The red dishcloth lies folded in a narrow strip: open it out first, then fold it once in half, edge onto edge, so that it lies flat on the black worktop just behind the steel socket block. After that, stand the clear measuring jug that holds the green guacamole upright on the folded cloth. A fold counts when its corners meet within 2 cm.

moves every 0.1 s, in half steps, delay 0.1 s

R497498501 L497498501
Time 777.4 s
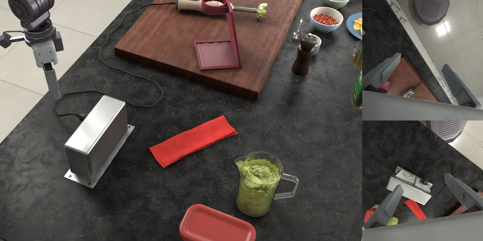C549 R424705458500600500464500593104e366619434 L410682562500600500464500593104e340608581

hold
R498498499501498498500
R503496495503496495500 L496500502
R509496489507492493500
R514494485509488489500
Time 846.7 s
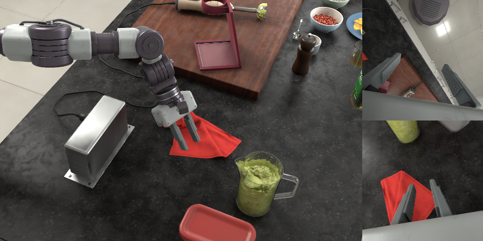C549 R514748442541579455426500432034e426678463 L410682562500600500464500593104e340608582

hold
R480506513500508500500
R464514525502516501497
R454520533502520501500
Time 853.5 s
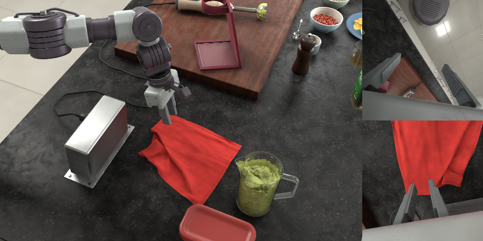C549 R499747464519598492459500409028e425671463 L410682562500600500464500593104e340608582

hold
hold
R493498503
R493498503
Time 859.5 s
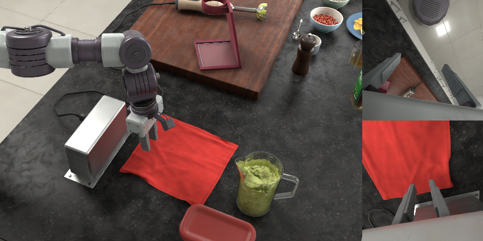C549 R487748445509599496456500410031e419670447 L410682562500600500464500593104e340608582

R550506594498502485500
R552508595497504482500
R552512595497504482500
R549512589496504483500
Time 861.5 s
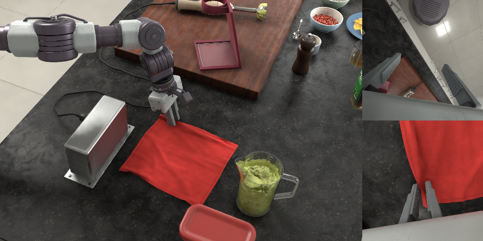C549 R501761473521597489455500411013e427680470 L409682562500600500464500593104e340608582

R489502491500500500493
R491500492
R493500493501500498495
R493500493
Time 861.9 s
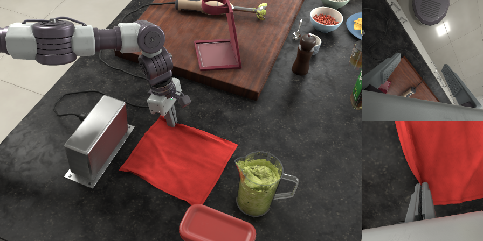C549 R500762471521597489455500411003e427680467 L410682562500600500464500593104e340608582

hold
R496496500
R494488501
R494478501
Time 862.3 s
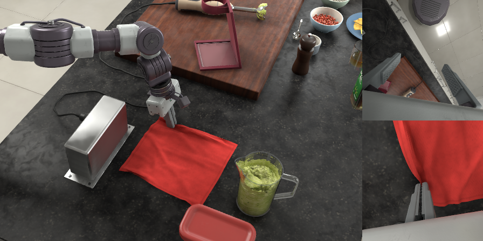C549 R500762471522597490455501411002e427679465 L410682562500600500464500593104e340608582

R494480501
hold
hold
hold
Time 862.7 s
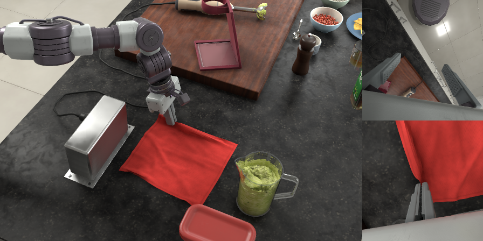C549 R500759471522597490455501411002e426678465 L409682562500600500464500593104e340608582

hold
hold
hold
R484468481504500500500
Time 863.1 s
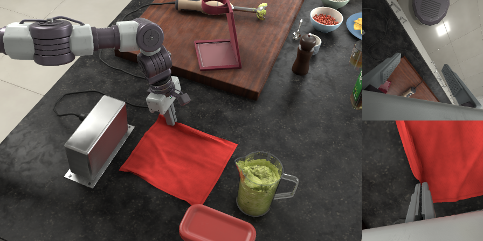C549 R500759471522597490455500411002e426678465 L410682562500600500464500593104e340608582

R471440459510500504500
R461428441514500504500
R457436436516498505500
R457446433514498504500
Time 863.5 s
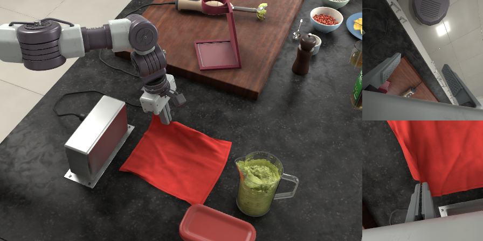C549 R495749462520598496456506411002e423672455 L409682562500600500464500593104e340608582

R455454432514498504500e466472437
R451466430514498504500e462474436
R447478425514500504500
R446500427514500504500
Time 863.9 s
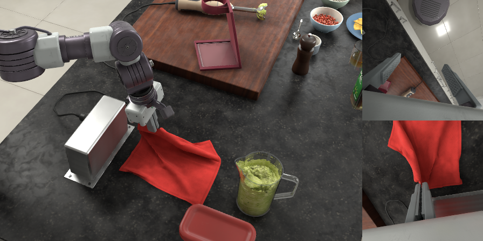C549 R487741448518598507457514411002e415666440 L410682562500600500464500593104e340608582

R448522428514498504500
R453546436514498504500
R460562447514500504500
R468574461514500504500
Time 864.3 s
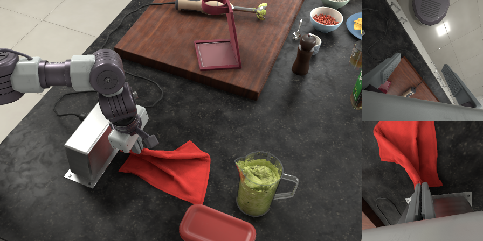C549 R477747434515597516457521412002e407670427 L409682561500600500464500593104e340608582

R474576474512498503526
R483550489501498506500
R494518501488500509500
R500496512477500511500
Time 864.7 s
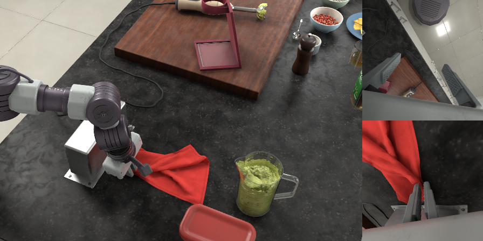C549 R473759429512597522457525413008e405678423 L410682562500600500464500593104e340608582

R500494512474500512500
R499494509475500513500
R497496505478500512500
R491500495486500508500
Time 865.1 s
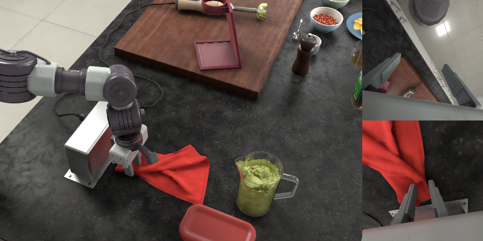C549 R474759431502600505455505411028e412675432 L410682562500600500464500593104e340608582

R485502482
R482502472
R482500475
R482500475
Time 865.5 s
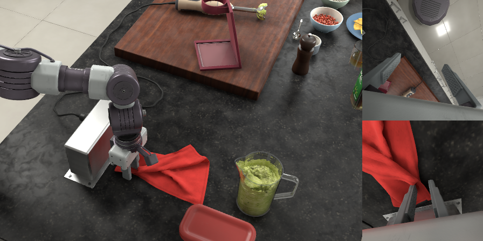C549 R472760427500600500455500411028e414675435 L409682562500600500464500593104e340608582

R487494480498500499500
R506464490495496492500
R532434506493492484500
R556432516491488476500
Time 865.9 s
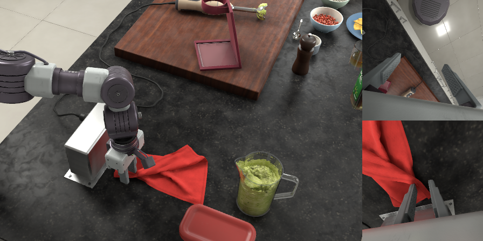C549 R473756423503600499457500410028e411674431 L410682562500600500464500593104e340608582

R567452520487484471500
R576466521487482468500
R579470528488482467503
R576480540491478469500
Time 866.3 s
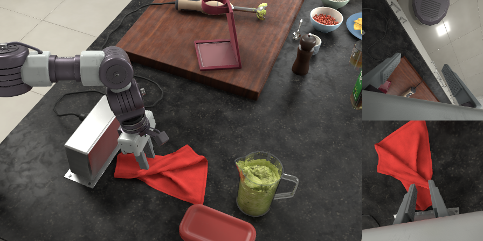C549 R487747427523597492467500406028e411670432 L409682562500600500464500593104e340608582

R572490554495474471504
R567500567495470474500
R564504575496470476500
R564506579498468477500
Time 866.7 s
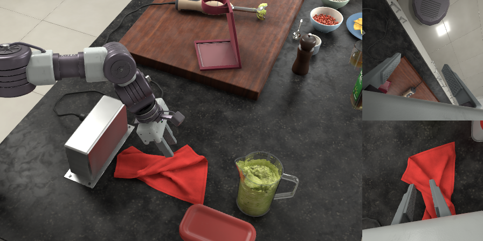C549 R502745438542590494485500401032e412671433 L410682562500600500464500593104e340608582

R560506574499470478500
R538504549499480486500
hold
R498498503
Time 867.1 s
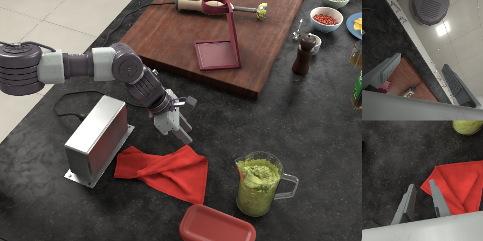C549 R513747450553585501502500400032e415673437 L410682562500600500464500593104e340608582

R494498501
hold
R496502502500492500500
R494506501499478502500
